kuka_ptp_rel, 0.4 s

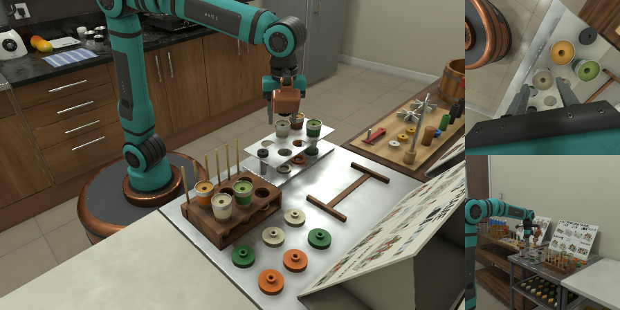R joints 0 2 101 0 77 63, 670 4 128, 0 0 -100, 89 46 0, 54. Camera 997 -751 570, -46 69 -56, 85 52 -5

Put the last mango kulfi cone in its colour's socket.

PTP_REL {A1 7.58, A2 2.23, A3 -3.63, A4 -0.02, A5 1.40, A6 -7.58}
